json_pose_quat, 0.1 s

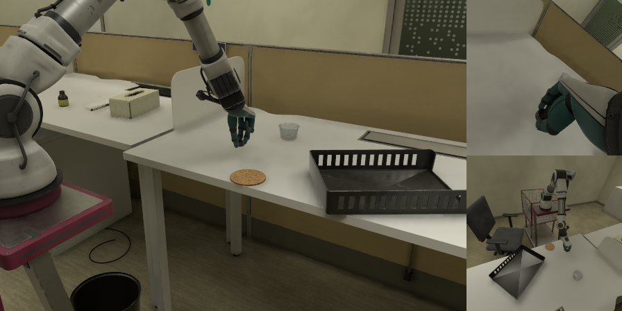R 917 -199 55, 1 0 -100, 100 9 1, 20, tips 15 28 124, 24 63 125, 6 64 125, -10 42 56. Camera -111 -856 504, 77 51 -38, 55 -84 -1
{"arm": {"position": [0.917, -0.199, 0.055], "rotation": [0.005, 0.676, 0.737, 0.002], "gripper": 0.020, "thumb": [0.015, 0.028, 0.124], "index": [0.024, 0.063, 0.125], "middle": [0.006, 0.064, 0.125], "ring": [-0.010, 0.042, 0.056]}}

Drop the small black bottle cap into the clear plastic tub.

{"arm": {"position": [0.917, -0.198, 0.055], "gripper": 0.006, "thumb": [0.016, 0.040, 0.121], "index": [0.023, 0.057, 0.123], "middle": [0.006, 0.057, 0.122]}}
